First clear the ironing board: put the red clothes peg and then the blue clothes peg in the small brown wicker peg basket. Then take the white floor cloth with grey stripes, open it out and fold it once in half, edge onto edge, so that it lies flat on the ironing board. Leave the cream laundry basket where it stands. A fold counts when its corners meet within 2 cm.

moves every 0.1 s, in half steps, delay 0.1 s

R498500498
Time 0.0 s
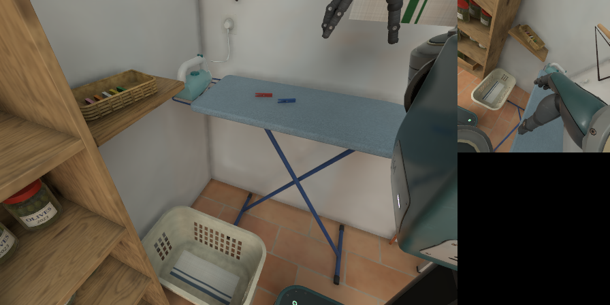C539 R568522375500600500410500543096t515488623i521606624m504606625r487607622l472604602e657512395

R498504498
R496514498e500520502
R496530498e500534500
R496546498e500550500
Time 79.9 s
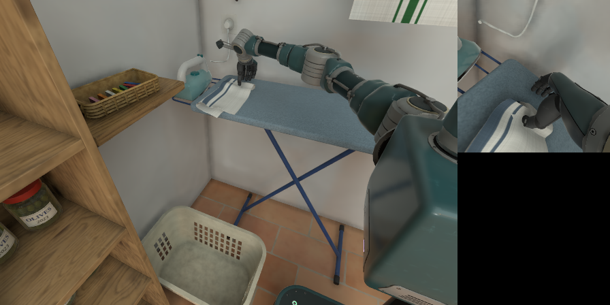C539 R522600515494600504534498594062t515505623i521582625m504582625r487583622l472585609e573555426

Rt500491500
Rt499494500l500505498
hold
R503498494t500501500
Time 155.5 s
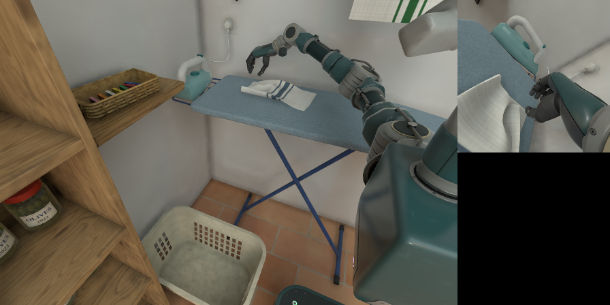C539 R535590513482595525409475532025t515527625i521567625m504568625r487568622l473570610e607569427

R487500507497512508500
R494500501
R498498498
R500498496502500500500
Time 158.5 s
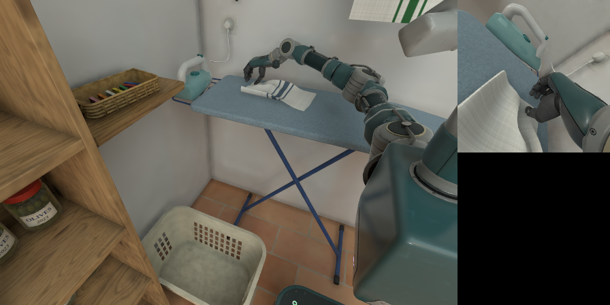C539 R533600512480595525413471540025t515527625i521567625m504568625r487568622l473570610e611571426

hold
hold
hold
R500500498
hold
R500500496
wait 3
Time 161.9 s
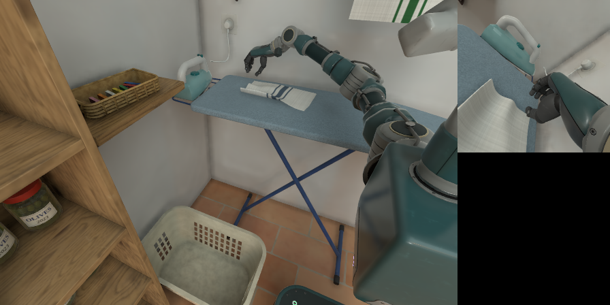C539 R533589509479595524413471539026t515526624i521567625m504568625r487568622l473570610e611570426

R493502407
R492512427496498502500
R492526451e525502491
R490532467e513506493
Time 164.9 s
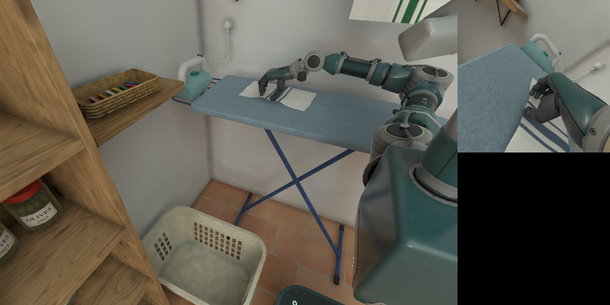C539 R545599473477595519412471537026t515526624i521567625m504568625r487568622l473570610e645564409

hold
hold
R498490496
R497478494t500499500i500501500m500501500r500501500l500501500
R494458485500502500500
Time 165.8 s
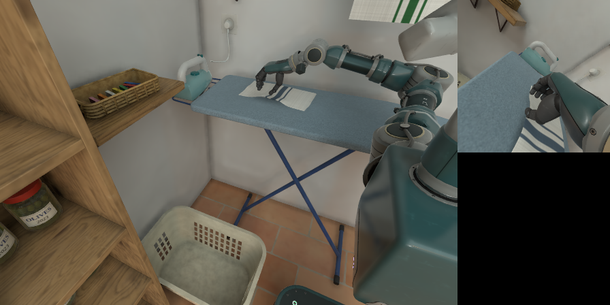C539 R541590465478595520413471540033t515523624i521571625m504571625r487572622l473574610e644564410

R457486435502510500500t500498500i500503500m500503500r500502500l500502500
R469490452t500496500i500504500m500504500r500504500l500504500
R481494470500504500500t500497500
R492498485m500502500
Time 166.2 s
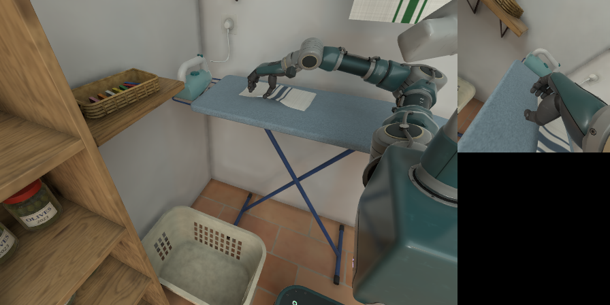C539 R533587454479595522416471545041t515519624i521575625m504576625r487576622l473578610e642564412

hold
hold
hold
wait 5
R507500507
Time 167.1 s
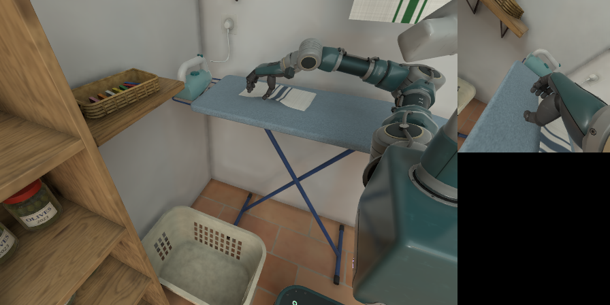C539 R532588453479595522416471546044t515517624i521576625m504577625r487577622l473579610e641564412

R516502522500498500500
R533506548498496500500
R545510565498496502500
R554514577500496502500
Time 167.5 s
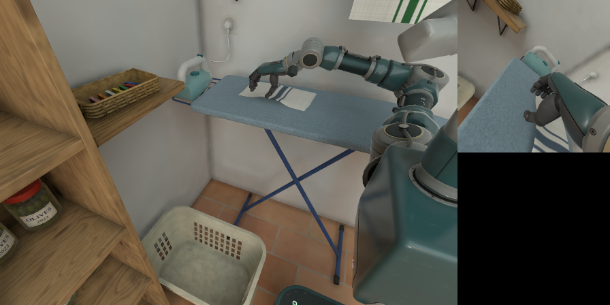C539 R537589460479595521415471544044t515517624i521576625m504577625r487577622l473579610e642564411

R550518570500496500500
R537528550
R521538527
R509538511
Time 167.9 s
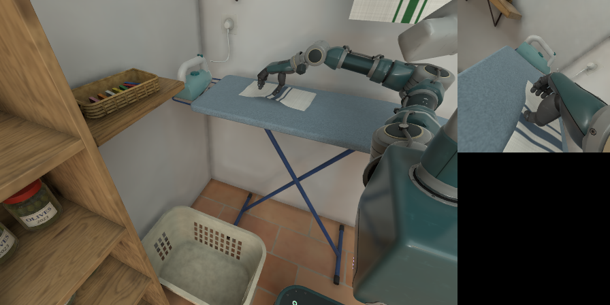C539 R546594473478595520414471543044t515517624i521576625m504577625r487577622l473579610e645563409

R504530502
R502518498
hold
hold
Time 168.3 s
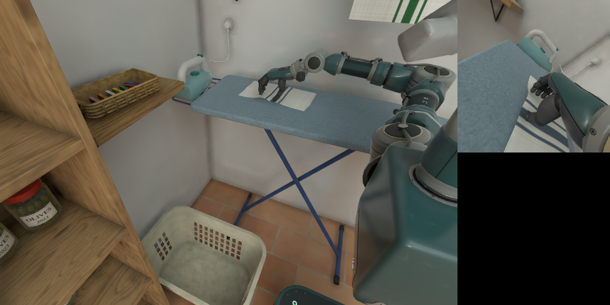C539 R547599474478595520414471543044t515517624i521576625m504577625r487577622l473579610e645563409

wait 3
R500500498
R500502498
hold
R498502498
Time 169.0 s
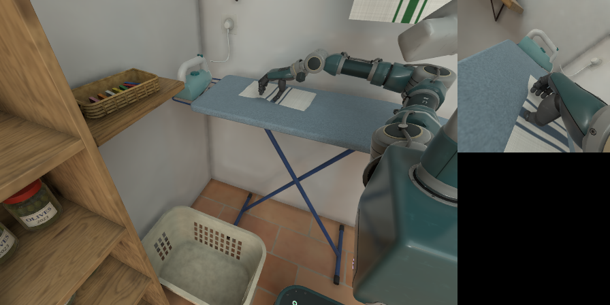C539 R547600474478595520414471543044t515517624i521576625m504577625r487577622l473579610e645563409

hold
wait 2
R497502494
R495502489
R494502485502498500500
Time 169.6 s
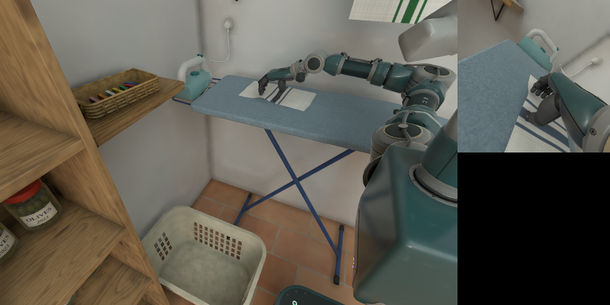C539 R547600474478595520414471543045t514517624i521576625m504577625r487577622l473579610e645563409

R494500485t503500501
R495500489
hold
Rt504499500
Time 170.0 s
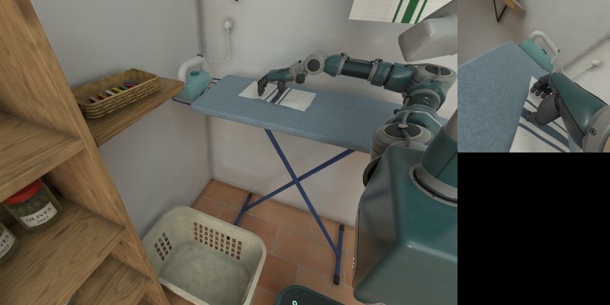C539 R546600472478595521414471542044t513518624i521576625m504577625r487577622l473579610e646563409

hold
Rt505499500
hold
R498494498
R498482496t504498501
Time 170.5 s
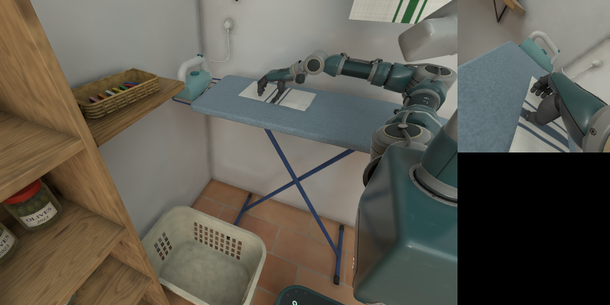C539 R546600472478595521414471542044t515517624i521576625m504577625r487577622l473579610e646563409

R491464489t502497500i500502500m500502500r500502500l500502500
R479446475500498502500t498498500
R457444457500494500500t497496500i500505500m500505500r500505500l500505500
R435458438500492500500
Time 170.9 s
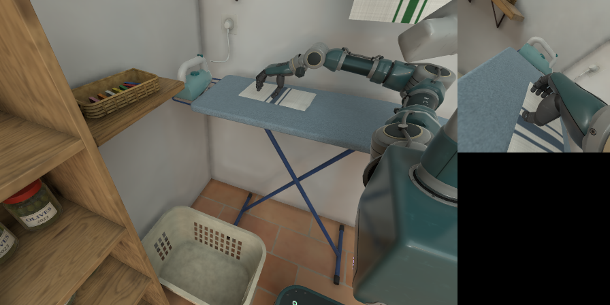C539 R543592469477595521414470541048t517515625i521578625m504579625r487579622l473581610e645563409

R418474424500490500500t499496500i500504500m500504500r500504500l500504500
R413480420500488500500t499495500i500505500m500504500r500505500l500504500
R413482420500488500500
R413482420500490500500t500494500i500506500m500506500r500506500l500503499
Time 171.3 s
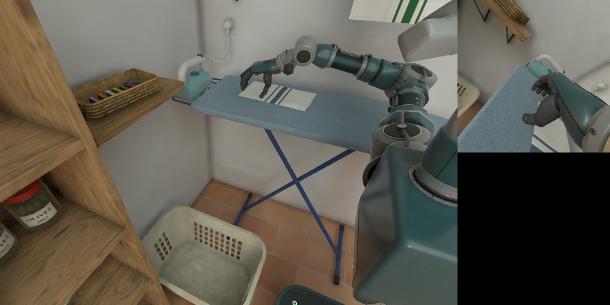C539 R526587454476595519411471534059t515509625i521584625m504584625r487585622l473588610e637565415

R413482420500490502500t500496500i500504500m500504500r500504500l500503499
R413480420500488502500t500493500i500507500m500507500r500506500l499506498
R418480422500488500500t500495500i500504500
R424480427500490500500t500494500i500506500m500507500r500506500l499507497
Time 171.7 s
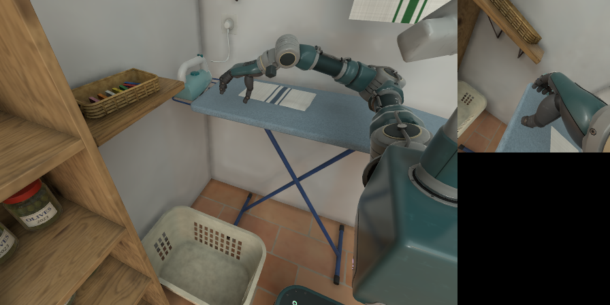C539 R508583439474595517408471528073t515503625i521591625m504591626r487591622l472592608e623570422

R437484438500492500500t500495500i500504500r500505500
R455488455500494500500i500504500e450506512
R475492473
R491496489500498502500m500501500
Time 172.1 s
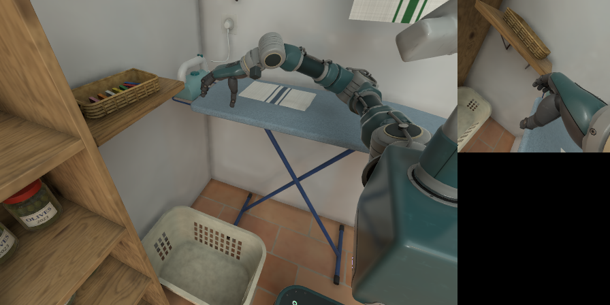C539 R496580428474595515407471523084t515497625i521596625m504596626r487597622l473595607e607573427

R498500496
hold
hold
hold
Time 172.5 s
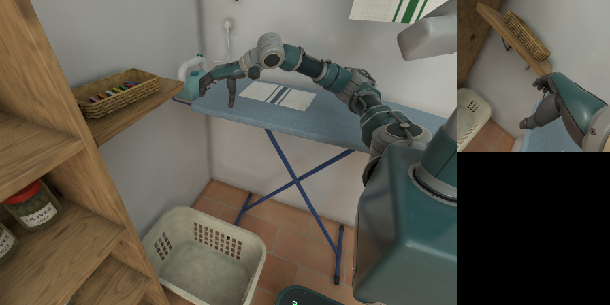C539 R495580427473595515407471522085t515497625i521597625m504597626r487597622l473595607e606573427

hold
hold
hold
hold
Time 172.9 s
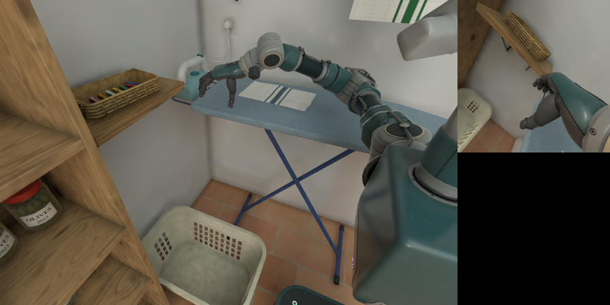C539 R495580427473595515407471522085t515497625i521597625m504597626r487597622l473595607e606573427

hold
hold
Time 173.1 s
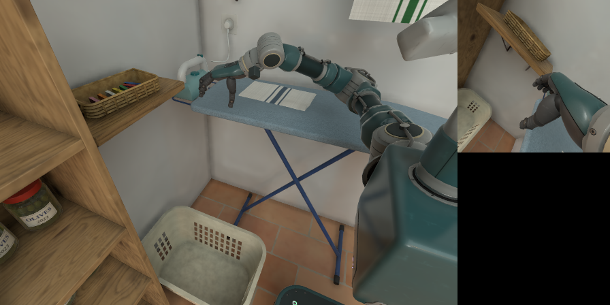C539 R495580427473595515407471522085t515497625i521597625m504597626r487597622l472595607e606573427

hold
hold
hold
hold
hold
hold
hold
hold
hold
hold
hold
Rl500502499
done
